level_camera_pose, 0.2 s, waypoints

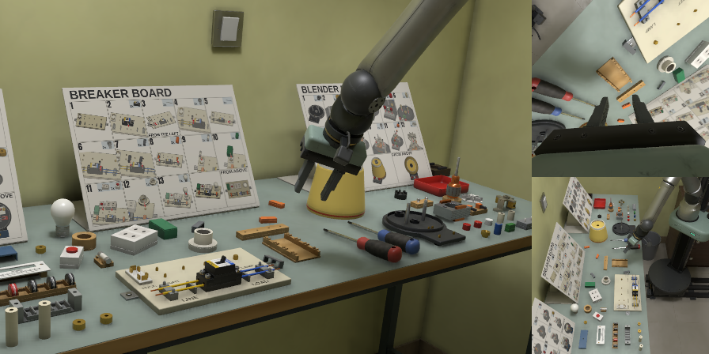R 119 359 1234, -27 90 35, -96 -25 -10, 42. Camera 500, 2 27 96, 100 -9 0
R530590559473590535404475490042

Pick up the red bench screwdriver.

R533590562468587538406476477042
